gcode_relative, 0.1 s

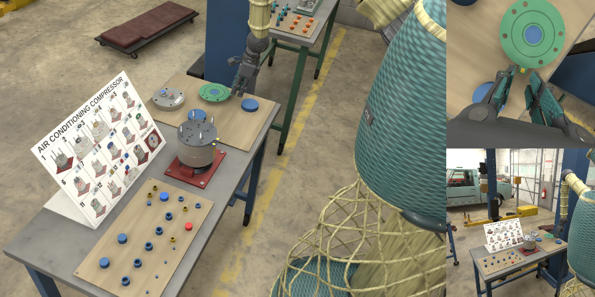R 491 -583 47, 24 -1 -97, -5 -100 0, 30. Camera 567 762 991, -2 -72 -69, -100 -4 7

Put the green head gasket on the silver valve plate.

G91 G1 X1.2 Y0.2 Z-5.1
